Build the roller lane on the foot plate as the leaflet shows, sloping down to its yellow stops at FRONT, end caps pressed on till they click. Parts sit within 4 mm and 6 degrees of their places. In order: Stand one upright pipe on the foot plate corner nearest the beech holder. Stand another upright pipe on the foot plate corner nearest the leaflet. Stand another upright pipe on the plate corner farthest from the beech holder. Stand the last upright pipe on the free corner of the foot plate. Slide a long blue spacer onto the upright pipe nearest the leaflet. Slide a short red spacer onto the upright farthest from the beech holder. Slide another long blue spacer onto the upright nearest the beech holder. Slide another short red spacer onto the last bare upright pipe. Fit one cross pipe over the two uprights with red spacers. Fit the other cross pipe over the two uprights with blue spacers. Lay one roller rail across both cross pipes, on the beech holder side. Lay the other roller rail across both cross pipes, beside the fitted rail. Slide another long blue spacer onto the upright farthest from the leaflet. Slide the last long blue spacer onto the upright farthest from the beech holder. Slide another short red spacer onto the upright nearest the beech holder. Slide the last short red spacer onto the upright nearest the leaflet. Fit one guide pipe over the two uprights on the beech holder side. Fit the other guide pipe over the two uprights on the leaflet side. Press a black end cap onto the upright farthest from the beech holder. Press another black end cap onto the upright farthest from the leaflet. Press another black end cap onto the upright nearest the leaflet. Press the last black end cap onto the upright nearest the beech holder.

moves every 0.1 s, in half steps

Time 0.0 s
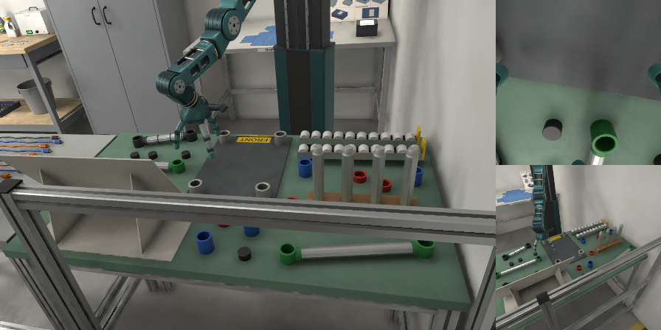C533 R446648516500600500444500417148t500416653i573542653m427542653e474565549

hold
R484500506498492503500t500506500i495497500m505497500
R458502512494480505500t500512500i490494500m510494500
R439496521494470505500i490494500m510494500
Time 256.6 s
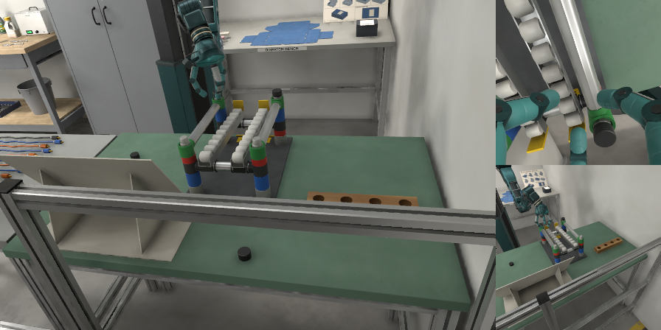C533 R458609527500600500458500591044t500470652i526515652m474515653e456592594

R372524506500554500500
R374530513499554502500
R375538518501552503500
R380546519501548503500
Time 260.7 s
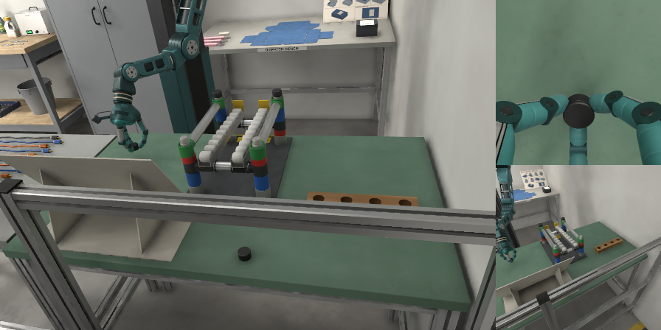C533 R386651534499600499528501596023t500480651i518511651m484509652e432592602

R593430496501474498500
R608434495501468498500
R614434494501466498500
R613430495501466498500
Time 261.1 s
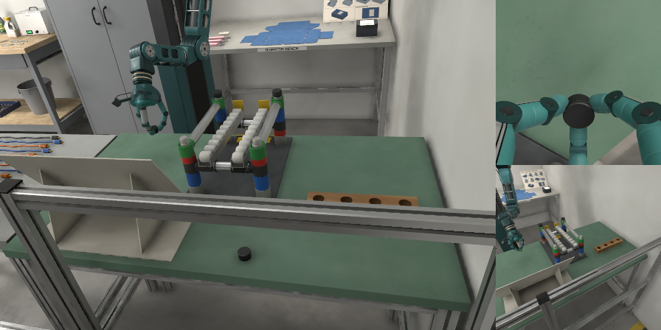C533 R408636533499600499505501600023t500480651i518511651m484509652e441596606

R611426494501468498500
R609424493501468498500
R609426493501466498500
R609426493501466498500
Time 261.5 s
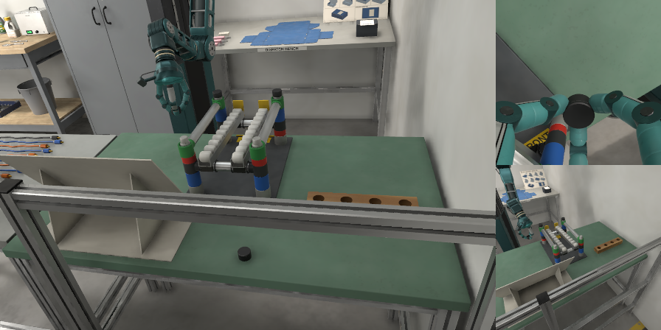C533 R428622532499600499485501599023t500480651i518511651m484509652e447596604

R605430492501468498500
R595436493501470498500
R576450496501476498500
R553464498501484498500
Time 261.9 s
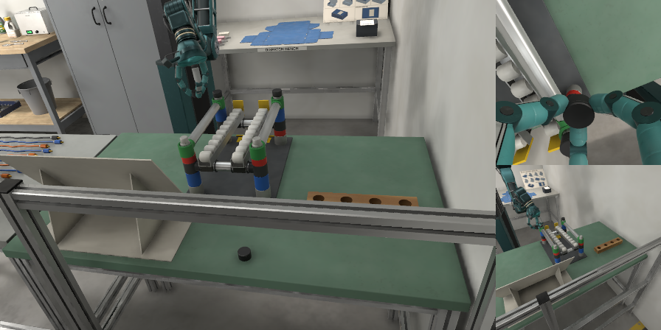C533 R449608531499600499463501593023t500480651i518511651m484509652e451594598

R527480499501490498500
R510492500501496498500
hold
hold
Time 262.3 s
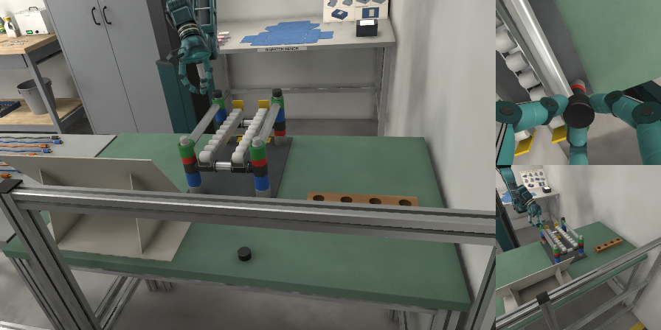C533 R452607531500600500461500592023t500480651i518511651m484509652e452593596

B501500501
B509500505
B522500513
B538501521
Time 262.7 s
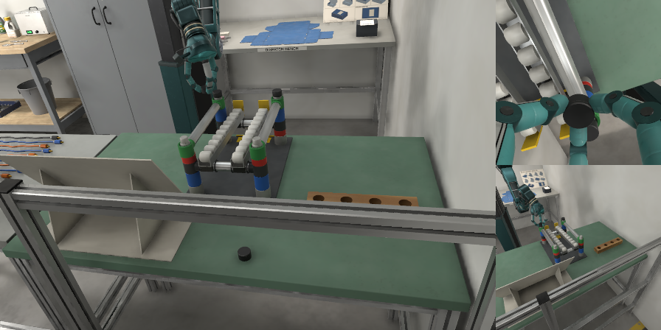C533 R459606529501600499458501591023t500480651i518511651m484509652e457593594

B549501526
R515504493 B556501530
B556501531
B552501530
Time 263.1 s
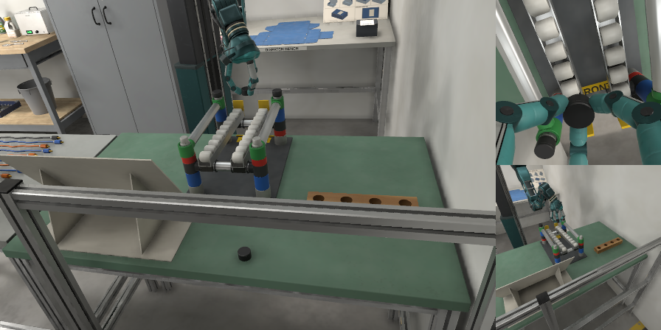C533 R492607518500600500450500586023t500480651i518511651m484509652e480593584

B541501524
B526500515
B511500505
R488498504 B505500496
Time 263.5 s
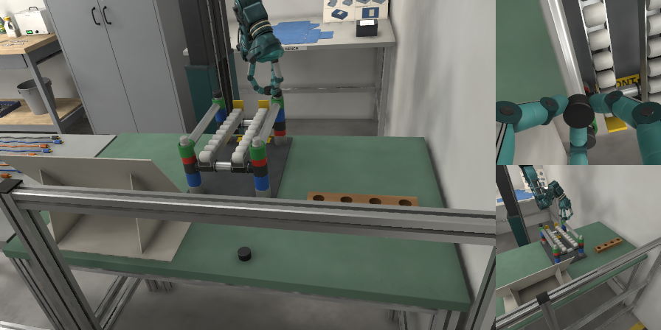C533 R504607515499600500447500585023t500480651i518511651m484509652e494593580

B507500488
B514500478
B521499468
R511502495 B527499458
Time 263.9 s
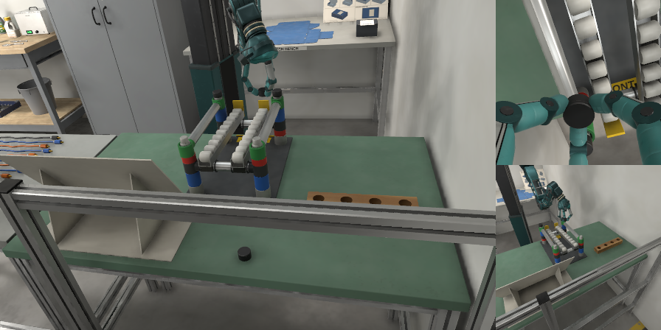C533 R500607511500600499453501588023t500480651i518511651m484509652e496593576

B532498450
B537498442
Rt500525485m533482475 B541497435
R496500499 B545497430
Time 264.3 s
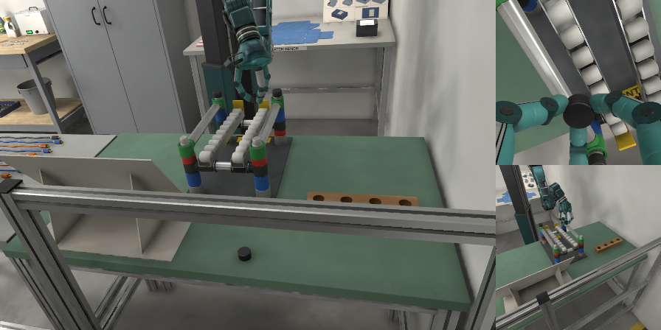C533 R494607500500600499470501595023t500480651i518511651m484509652e500593566

B548496426
B551496421
B553496419
B554496418
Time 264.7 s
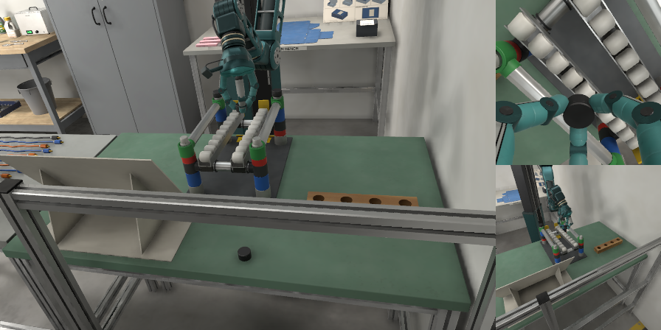C533 R484607490500600500489500599023t500480651i518511651m484509652e504593551

Rm533482476 B554495416
B554495416
B553496420
Rm533482476 B551496424
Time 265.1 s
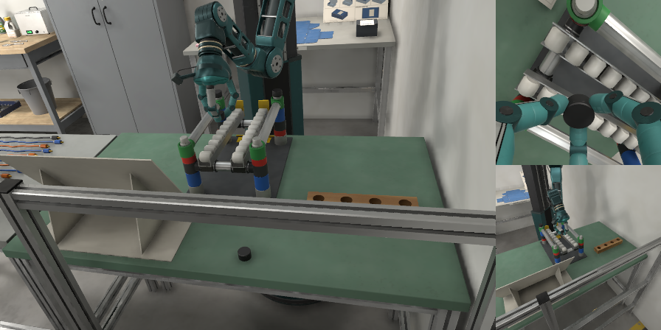C533 R468607479500600500517500599023t500480651i518511651m484509652e504593535

Rm533482476 B548496425
Rm533482476 B546496430
Rm533482476 B542497437
Rm533482476 B538497444
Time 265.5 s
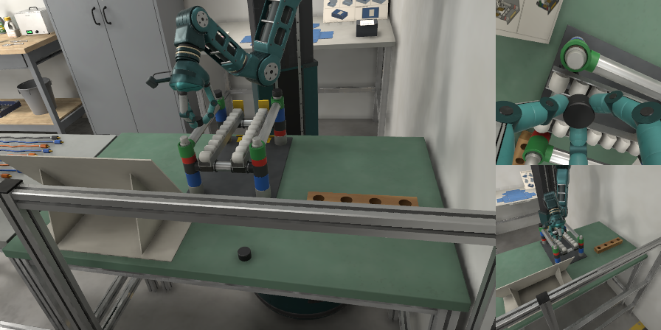C533 R455607474500600500535500594023t500480651i518511651m484509652e500593521

Rm533482476 B533498450
Rm533483476 B528498458
Rm533483476 B522498466
Rm533483476 B516499475
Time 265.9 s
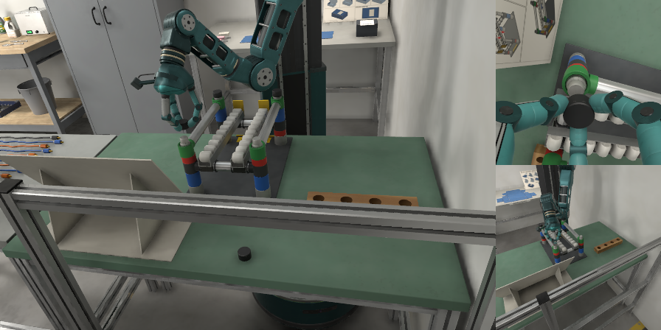C533 R445607472500600500548500588023t500480651i518511651m484509652e497593513

R501498503i467482477m533483476 B510499485
R502498501i467482477m533483476 B505499492
Ri467482477m533483476
R502500501i467482477m533483476
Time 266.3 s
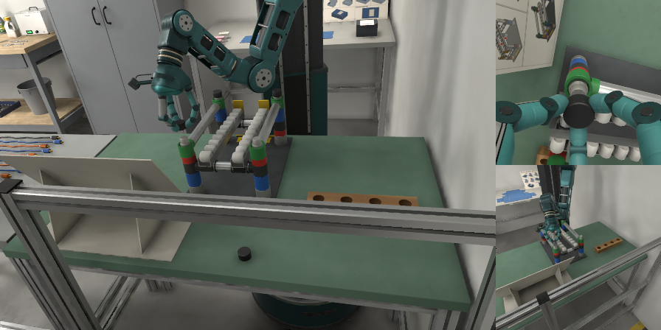C533 R444607471500600500549500587023t500480651i518511651m484509652e496593510

Ri467482477m533483476
Ri467482477m533483476
Ri467482477m533483476
Ri467482477m533483476
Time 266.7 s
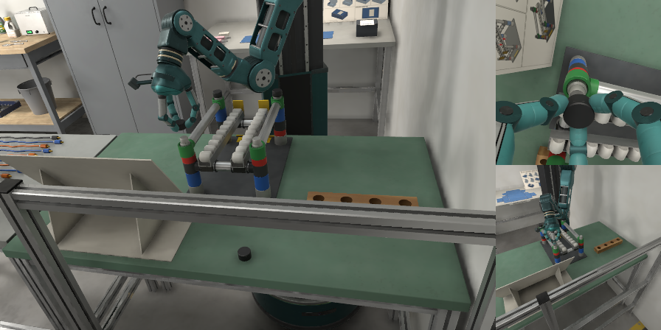C533 R444607472500600500549500587023t500480651i518511651m484509652e496593511

Ri467482477m533483476
Ri467482477m533483476
Ri467482477m533483476
Ri467482477m533483476
R501508498i467482477m533483476 B500500500
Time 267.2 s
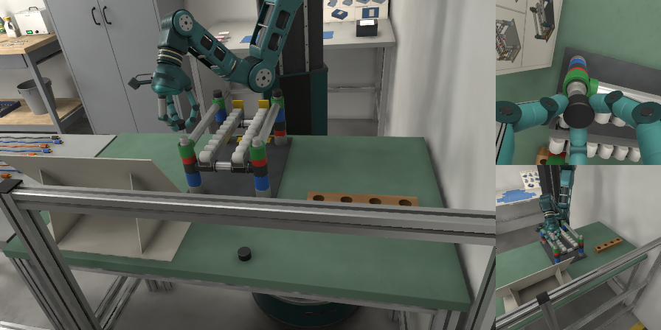C533 R444607472500600500550500587023t500480651i518511651m484509652e496593511

R502526497i467482477m533483476
R502536497i467482477m533483476
R502530497i467482477m533483476
R501520498i467482477m533483476
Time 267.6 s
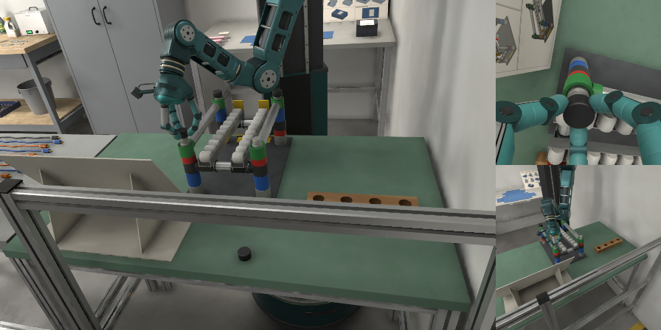C533 R444613471500600500550500587023t500480651i518511651m484509652e499595512

R501516498i467482477m533483476
R500516500i467482477m533483476
R500520500i467482477m533483476
R502522501i467482477m533483476
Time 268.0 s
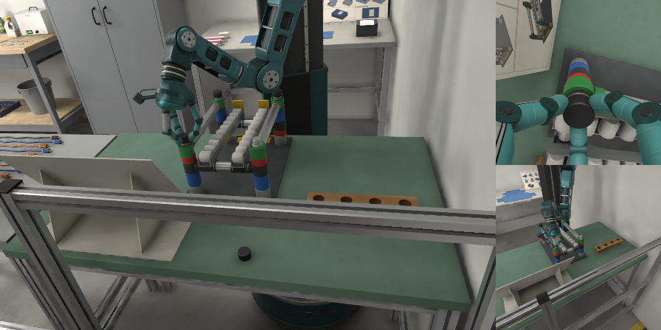C533 R444617471500600500550500587023t500480651i518511651m484509652e501596513

R502524501i467482477m533483476
R502526501t500525486i467482477m533483476
Ri467482477m533483476
R501518498
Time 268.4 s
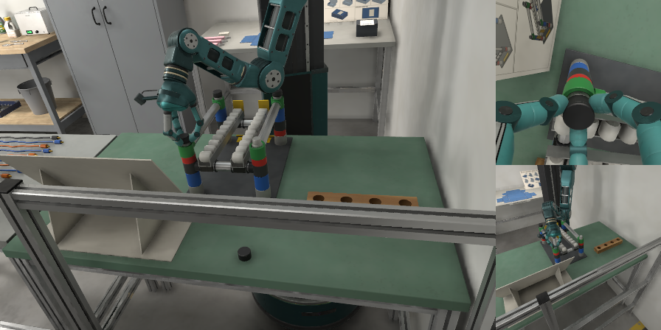C533 R445617471499600499549502587023t500480651i518510651m484509651e502596514

R500506500
R500500500
hold
hold
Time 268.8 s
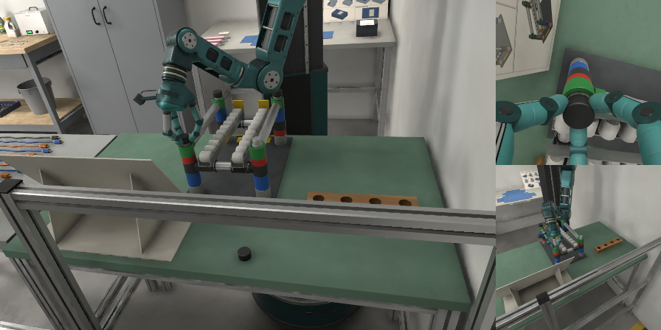C533 R444617471500600500550500587023t500480651i518510651m484509651e502596513

hold
R500500500t500515493i481489489m520489488
R498498499t500501499i498499499m502499499
R498498499t500499500i501500500m499500500
